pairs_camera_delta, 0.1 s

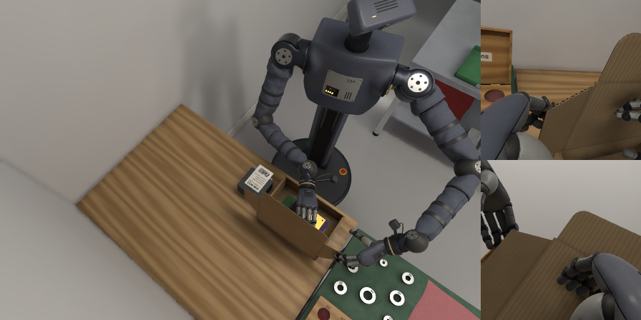R 255 245 1190, -7 98 16, -10 15 -98, 67, tips 15 6 125, 21 88 126, 4 87 126, -12 87 121, -27 88 110. L 367 296 1128, -56 -12 82, 62 -72 32, 91, tips 15 5 125, 21 -102 125, 4 -100 125, -13 -100 122, -28 -99 105. Base. Camera 1386, -5 -44 -89

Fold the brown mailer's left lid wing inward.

R: position x=+0 y=+1 z=+0 rotation rx=+0.1 ry=+0.0 rz=-0.1 grip=+1 thumb thumb_x=+0 thumb_y=+0 thumb_z=+0 index index_x=+0 index_y=+1 index_z=+0 middle middle_x=+0 middle_y=+1 middle_z=+0 ring ring_x=+0 ring_y=+0 ring_z=+0 little little_x=-1 little_y=+1 little_z=+0 | L: position x=+3 y=-6 z=+2 rotation rx=-0.1 ry=-0.1 rz=+0.1 grip=-2 thumb thumb_x=+0 thumb_y=+0 thumb_z=+0 index index_x=+1 index_y=+4 index_z=+1 middle middle_x=+0 middle_y=+1 middle_z=+0 ring ring_x=+0 ring_y=+0 ring_z=+0 little little_x=+0 little_y=+0 little_z=+0
